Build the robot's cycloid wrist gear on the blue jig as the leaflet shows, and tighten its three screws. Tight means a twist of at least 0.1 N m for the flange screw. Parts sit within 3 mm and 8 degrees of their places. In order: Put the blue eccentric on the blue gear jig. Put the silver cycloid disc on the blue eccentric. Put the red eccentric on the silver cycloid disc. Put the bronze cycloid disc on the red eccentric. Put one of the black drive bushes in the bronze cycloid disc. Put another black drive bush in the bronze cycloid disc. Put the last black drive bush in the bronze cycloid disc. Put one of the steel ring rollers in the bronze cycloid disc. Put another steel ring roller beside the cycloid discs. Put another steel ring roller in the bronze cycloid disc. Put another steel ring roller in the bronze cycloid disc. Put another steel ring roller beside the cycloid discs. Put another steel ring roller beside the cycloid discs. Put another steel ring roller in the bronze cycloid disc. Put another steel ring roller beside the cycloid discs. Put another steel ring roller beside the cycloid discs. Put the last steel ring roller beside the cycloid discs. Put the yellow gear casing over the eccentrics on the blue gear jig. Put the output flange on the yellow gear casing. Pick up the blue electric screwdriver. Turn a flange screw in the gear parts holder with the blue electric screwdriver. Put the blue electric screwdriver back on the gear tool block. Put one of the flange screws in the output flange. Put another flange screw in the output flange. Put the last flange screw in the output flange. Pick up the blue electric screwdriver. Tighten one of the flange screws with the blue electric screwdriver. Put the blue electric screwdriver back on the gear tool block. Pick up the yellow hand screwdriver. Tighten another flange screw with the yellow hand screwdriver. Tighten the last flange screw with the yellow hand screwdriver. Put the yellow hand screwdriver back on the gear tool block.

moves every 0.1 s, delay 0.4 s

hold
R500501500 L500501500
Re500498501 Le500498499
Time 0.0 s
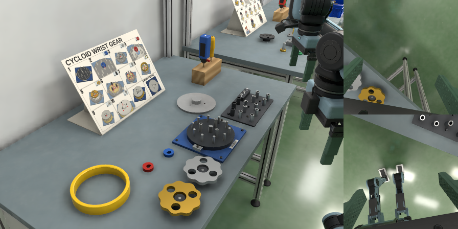C533 R600607479500600500498500600110e621581547 L576605383500600500502500400110e616579324

hold
Re502494502 Le501494498
R500502500e502492503 L500502500e501492497
Re503489503 Le502489496
Re503489503 Le502489497
Re503489503 Le502489497
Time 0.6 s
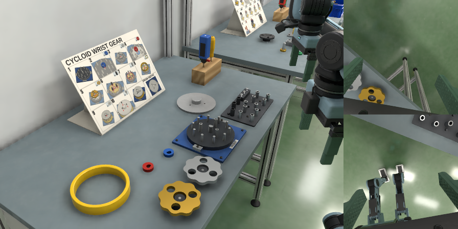C533 R600608479500600500498500600110e622580548 L576605384500600500502500400110e616578324

Re503487503 L500501500e503488497
Re504486503 Le503487497
Re505486503 Le504486498
Re504487502 L500500500e504487499
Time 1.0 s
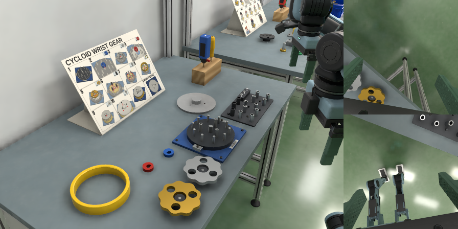C533 R600608479500600500498500600110e623575549 L576605384500600500502500400110e617573322

R500500500e504488501 L500500500e503487500
Re505487501 L500498500e504487499
R500500500e504491501 Le502491499
Re503493501 L500499500e502493500
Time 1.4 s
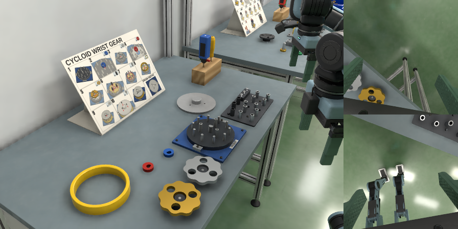C533 R600608479500600500498500600110e625569550 L576606384500600500502500400110e618567321

R500498500 L500498500
Re501498500 Le501498501
R500499500
R500499500
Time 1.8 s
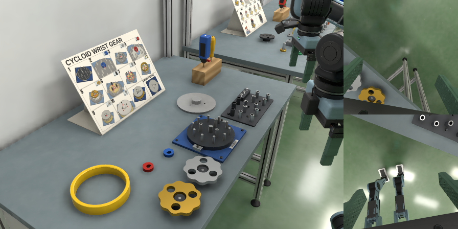C533 R600608479500600500498500600110e626565550 L576605383500600500502500400110e620563321

hold
L500499500
B502500498
B508502491
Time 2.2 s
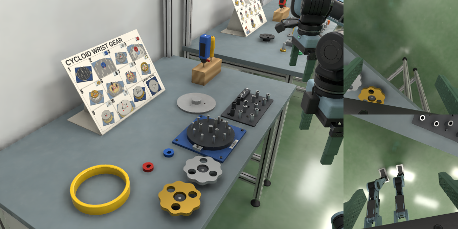C533 R600607479500600500498500600110e626565550 L576605384500600500502500400110e620563321

B518505480
B530509469
B540511458
B548512449
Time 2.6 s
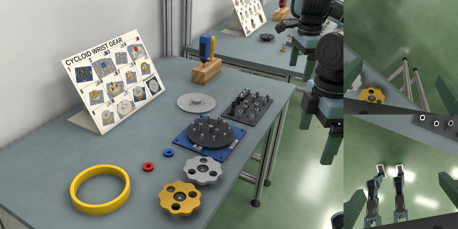C533 R600607480500600500499500600110e626564551 L575605384500600500501500400110e617563322

B555513441
B560514436
B563515433
B565515432
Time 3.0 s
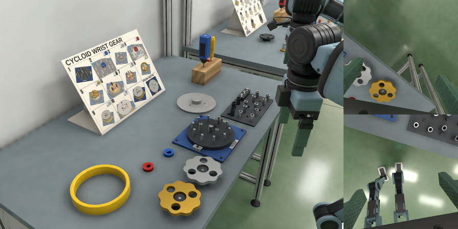C533 R591607485500600500509500600110e625564554 L557605393500600500491500400110e589563328

B564515433
B560514436
B555513441
B548512448
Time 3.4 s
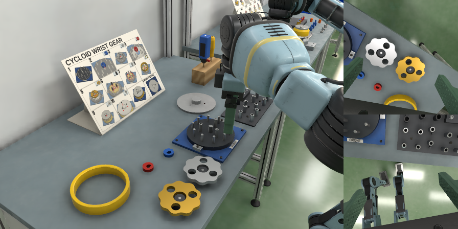C533 R577607499500600500528500596110e624564560 L526605415500600500472500404110e543562346

B540510457
B530508467
B520506478
B509503490
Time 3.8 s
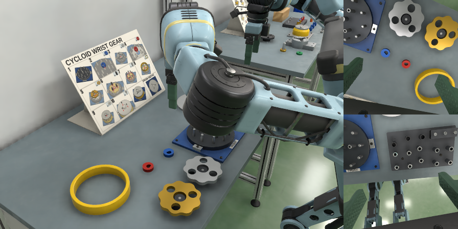C533 R566607515500600500546500589110e624564566 L500605442500600500454500411110e506562369

hold
hold
hold
hold
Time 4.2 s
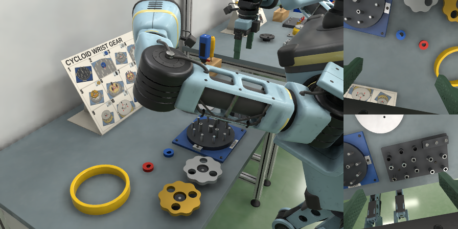C533 R562608523500600500554500584110e624564568 L490605456500600500447500415110e493562380

hold
hold
hold
L501501499500497500460
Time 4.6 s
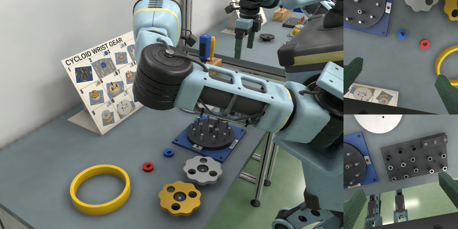C533 R563607523500600500554500584110e625564568 L491605456500600500447500415110e493562380

L500504499500494500460
L500507500500490500460
L501509500500487500470
L502510499500484500500
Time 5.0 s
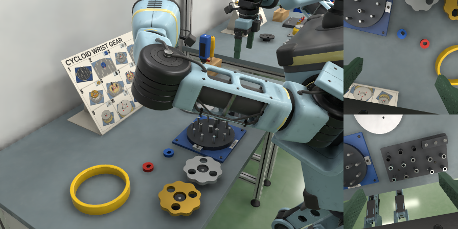C533 R563607523500600500554500584110e624564568 L490605456500600500447500415110e493562380

L502511499500483500500
L501512499500482500500
L500512499500482500500
L500512499500482500500
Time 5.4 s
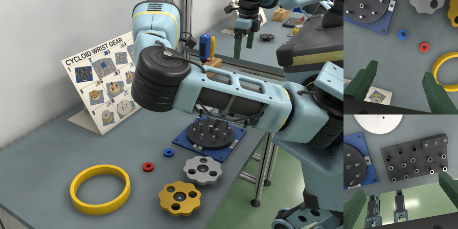C533 R563607523500600500554500584110e624564568 L491608456500600500462500408060e493564379

L500511499500483500500
L501512499500483500500e500500498
L501512499500482500500
L500511500500482500500
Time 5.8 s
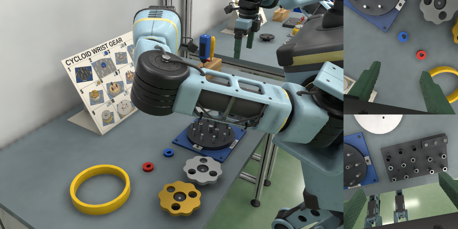C533 R563607523500600500554500584110e624564568 L491613455500600500488500401060e492566378

L500511500500482500500
L501512500500482500500
L501511500500483500500
L501511499501483500500
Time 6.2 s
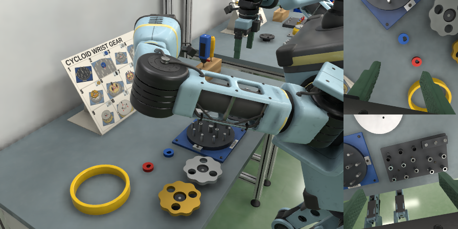C533 R563607523500600500554500584110e624565568 L491619455500600500515500401060e492566378

L501512499500482500500
L501512499500482500500
L501511500500483500500
L501511499500483500500e500500499
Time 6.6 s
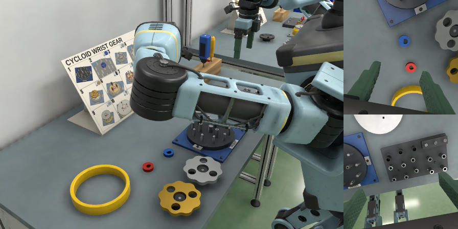C533 R563607523500600500554500584110e624565568 L492623455500600500540500409060e492568378

L501512499500482500500
L501512499500482500500
L501513499500482500500
L501512499500483501500
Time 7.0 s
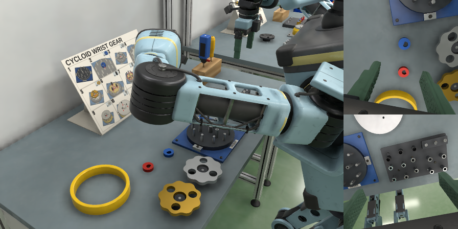C533 R563607523500600500554500584110e624565568 L492629455500600500563500423060e491569378

L501512499500483500500
L501512499500482500500
L501512500500482500500
L502511500500483500500
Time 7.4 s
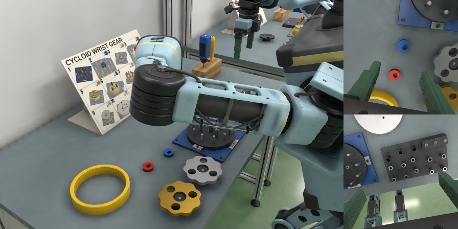C533 R563607523500600500554500584110e624565568 L492634454500600500582500443060e491571378

L502512499500483500500
L501513499500482500500e500501500
L500513499500482500500
L500511499500482500500
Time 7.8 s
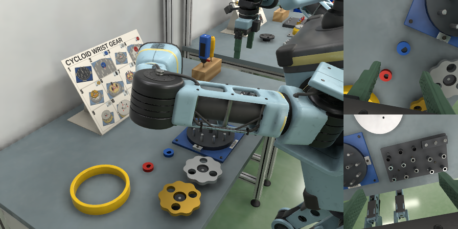C533 R563607523500600500554500584110e624565568 L493639454500600500594500466060e491573378

L501512499500482500500
L500511499501483500500
L500512499500483500500
L501512499500482500500
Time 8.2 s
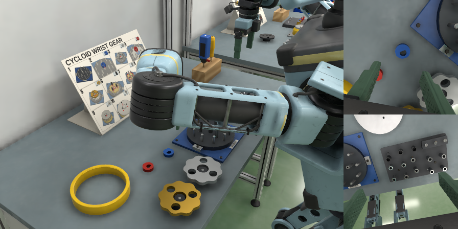C533 R563607523500600500554500584110e624564568 L493645453500600499600500493060e490575378

L502511500500482500500
L502510499500484500500
L501509499500486501500
L501507499500489500500
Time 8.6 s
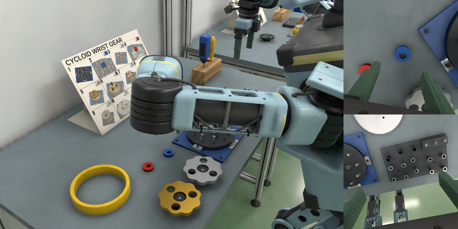C533 R563607523500600500554500584110e624564568 L493650453500600499598500519060e490577378

L500505500500492500500
hold
hold
L500500500500500500500
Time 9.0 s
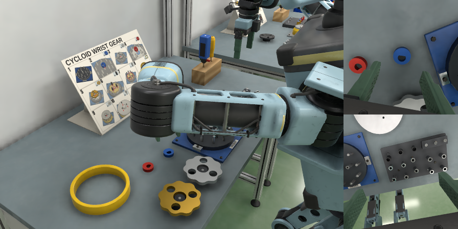C533 R563607523500600500554500584110e624564568 L494654453500600500591500542060e490579378

hold
L500501500500500500490
L501505500
L501511501e500502503
L500518501500501500500
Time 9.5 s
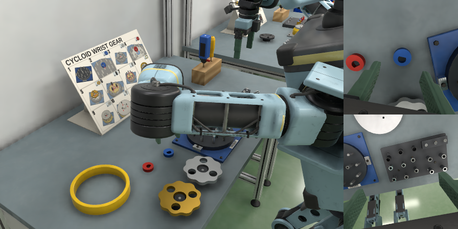C533 R563607523500600500554500584110e624564568 L494655453500600500589500546060e490579379

L500522501
L500524501500501500500
L500523501500501500500
L500519501
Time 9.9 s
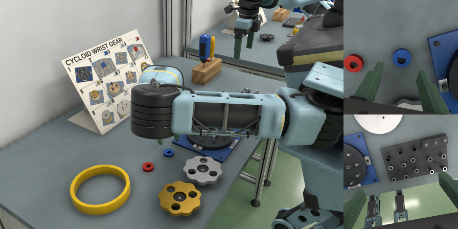C533 R563607523500600500554500584110e625564568 L494658453500600500589500546050e490581380

L501513500500501500500
L501506500
hold
hold
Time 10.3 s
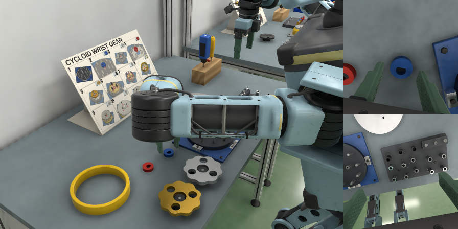C533 R563607523500600500554500584110e624564568 L494668453500600499589500545050e490586382

L500500500500500500460
L499500500500500500460
L499500500500500500460
L500500500500500500464
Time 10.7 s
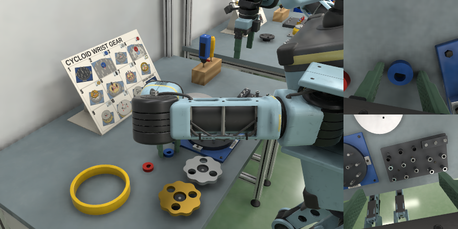C533 R563607523500600500554500584110e624564568 L495671453500600499590500544050e490587382

hold
hold
L500492500
L500484499
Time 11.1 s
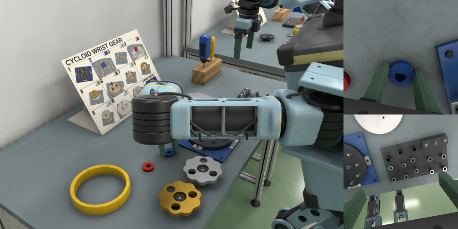C533 R563607523500600500554500584110e624564568 L494671453500600499590500544035e490587382

L499473500e500484495
L501467501500501500500
L506464504500505500500
L512467506500510500500
L517479510500514500500
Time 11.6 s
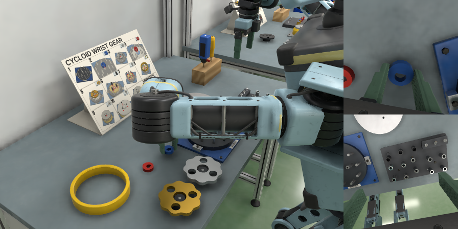C533 R563607523500600500554500584110e624564568 L494664453500600500590500544035e490584381

L520491512500516500500
L522498513499518499500
L521500514500518499500e501497519
L521500514500517500500
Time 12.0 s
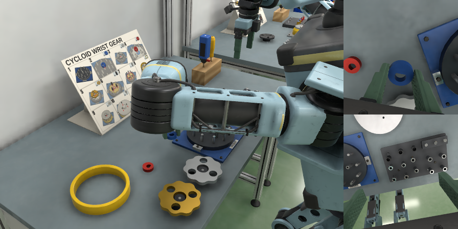C533 R563607523500600500554500584110e624564568 L499651456499600500595501532035e490577382

L521500514500517500500
L520499514501518500500
L520501513500518500500
L520500513500518500500
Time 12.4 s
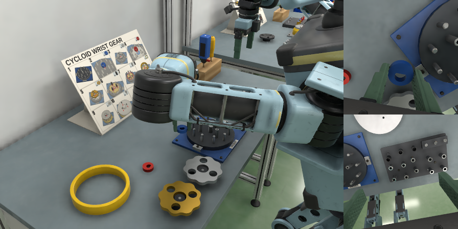C533 R563607523500600500554500584110e624565568 L508651462500600499600500506035e490576390

L521500513500517500500
L521500513500517500500
L521501513500518500500
L521502514500516500500
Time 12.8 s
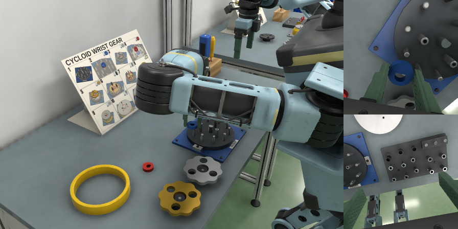C533 R563607523500600500554500584110e624565568 L517651468500600500598500479035e491577398

L522504515500513500500
L519506513500509499500e507501520
L515507509501505499500
L508505505501502500500
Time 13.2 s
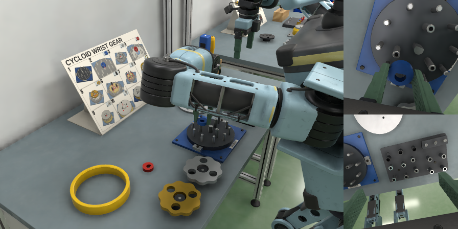C533 R563607523500600500554500584110e624565568 L526651474499600500589500455035e494578407

hold
hold
hold
L500501499
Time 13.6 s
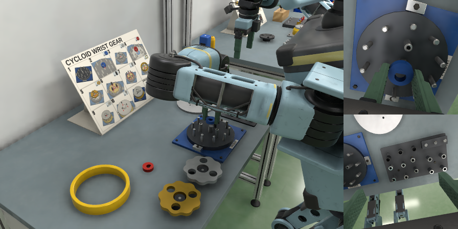C533 R563607523500600500554500584110e624565568 L532654478500600500584500446035e496578413

L500503499
L500505499499501500500
L500506499
L500505499
L500503500
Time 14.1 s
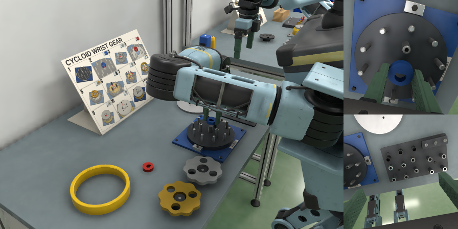C533 R563607523500600500554500584110e624565568 L532655478500600500585500447035e496579413

L500501500
hold
hold
L500501500
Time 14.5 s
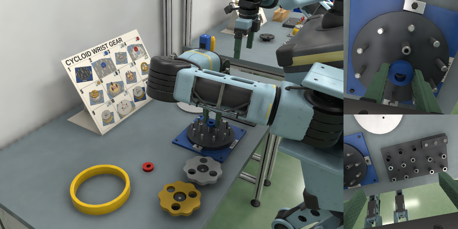C533 R563607523500600500554500584110e624565568 L532657478500600499584500446035e496580414

hold
L501502500
L501502500
L500502500
L500502500
L500503500
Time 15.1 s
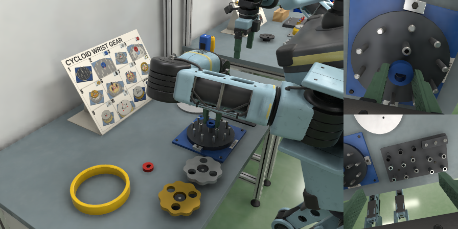C533 R563607523500600500554500584110e624565568 L532657478500600499584500446035e496580414

L500503500
L500504500
L500504500
L500504500
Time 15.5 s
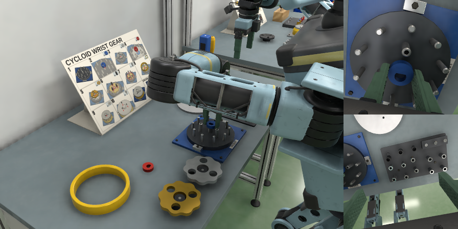C533 R563607523500600500554500584110e624565568 L533658478500600499584500446035e496581414

L500504500
L500504500
L500503500
L500503500
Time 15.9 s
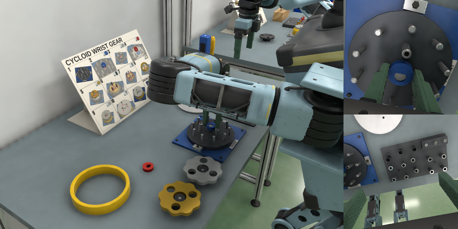C533 R563607523500600500554500584110e624565568 L532660478500600499584500446035e496582414

L500504500
L500505500
L500504500
L500504500
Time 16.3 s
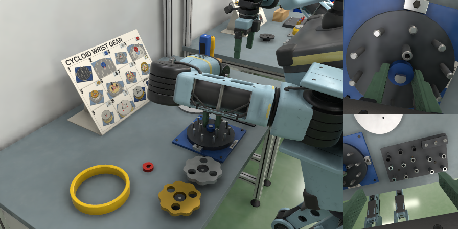C533 R563607523500600500554500584110e624565568 L532662478500600499584500446035e496583414

L500504500
L500503499
L500500500
hold
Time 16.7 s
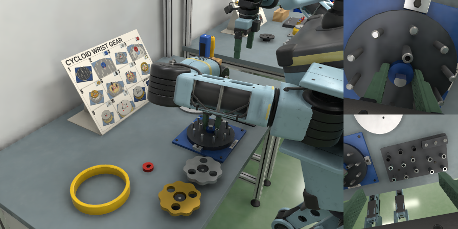C533 R563607523500600500554500584110e624565568 L532664478500600499584500446035e496584414

hold
hold
hold
hold
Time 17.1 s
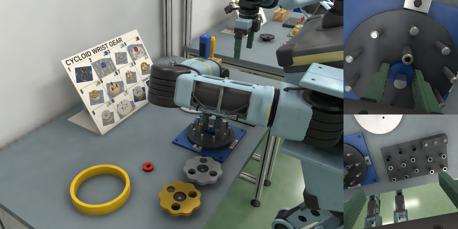C533 R563607523500600500554500584110e624565568 L532664478500600499584500446035e496585414

L500500500500500500516
hold
hold
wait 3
L500499500
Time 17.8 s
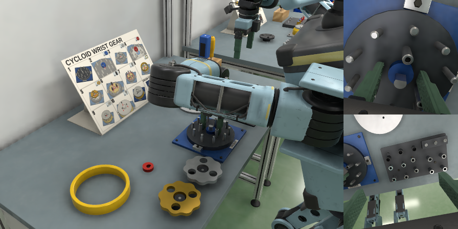C533 R563607523500600500554500584110e624565568 L532664478500600499584500446051e496585414

L500492500
L500484500
L499475499500501500500
L498471496500503500500
L496478487500509500500
L494490476500514500500
L492497471500517500500
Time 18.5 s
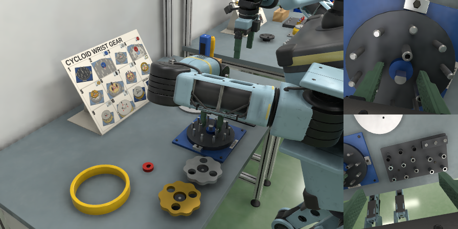C533 R563607523500600500554500584110e624565568 L532659478500600499584500446051e496581413

L491500470500518500500
L492501471500518500500
L491501471499517500500e495496471
L491500471499517500500
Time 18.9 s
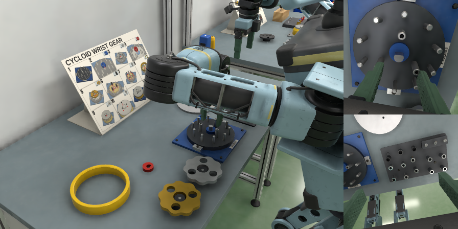C533 R563607523500600500554500584110e624565568 L531652470499600500575500433051e493577404

L491500471500518500500
L491501470500518500500
L491500470500517500500
L490504471499514500500
